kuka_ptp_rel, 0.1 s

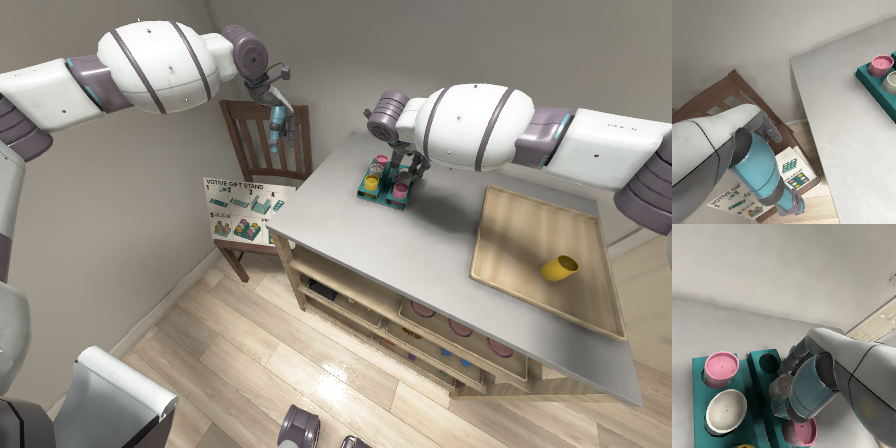R joints 116 14 -101 84 -123 96 -62, 819 37 900, 0 0 -100, 70 -72 0, 36, tips 22 29 153, 30 84 155, 6 85 154. L joints 112 66 -85 94 82 -77 39, 735 422 967, -37 -12 -92, -92 -12 38, 68, tips 22 2 154, 22 -118 154, 9 -54 93. Torso joints 430. Base. Head 22 52. Camera 208 28 1376, 57 23 -79, 38 -93 0

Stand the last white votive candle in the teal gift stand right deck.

R: GRIP(21.4)
R: SET_thumb({thumb_x -0.8, thumb_y -6.6, thumb_z 0.7})
R: SET_index({index_x 0.3, index_y 4.0, index_z 1.0})
R: SET_middle({middle_x 0.5, middle_y 2.3, middle_z 0.7})
L: GRIP(67.4)
